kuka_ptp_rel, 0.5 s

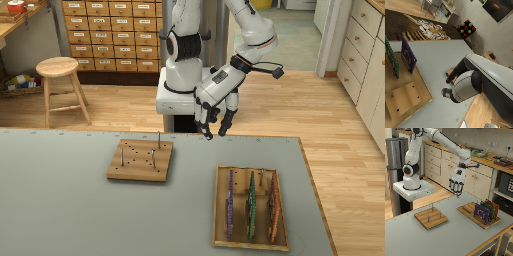R joints -26 10 107 -64 81 84, 572 103 155, 0 -1 -100, 45 -89 1, 7, tips 21 46 177, 22 87 178, 9 62 105, -14 57 94, -30 55 84. Torso joints 455. Base. Camera 1461 37 772, -83 0 -56, 0 100 1

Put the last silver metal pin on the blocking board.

PTP_REL {A1 -4.41, A2 11.59, A3 -15.61, A4 -0.86, A5 7.19, A6 -2.04}
GRIP(7.0)
